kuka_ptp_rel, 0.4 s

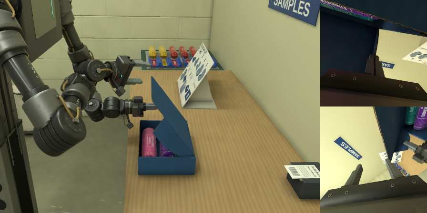R joints 37 28 -89 131 45 -50 -50, 466 1 366, 76 61 -22, -40 17 -90, 66. L joints 16 14 -81 74 78 -13 32, 532 156 158, 100 9 1, -9 100 -3, 2. Torso joints 941. Base. Camera 528 -1108 757, 0 90 -43, 100 1 3

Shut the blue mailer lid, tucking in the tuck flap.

R: PTP_REL {A1 10.19, A2 -3.80, A3 -4.07, A4 -10.54, A5 -14.92, A6 -0.40, A7 14.06}
L: PTP_REL {A1 0.00, A2 0.04, A3 -0.07, A4 0.34, A5 0.15, A6 -0.05, A7 -0.33}
L: GRIP(0.2)
SET_torso({t1 -0.8})
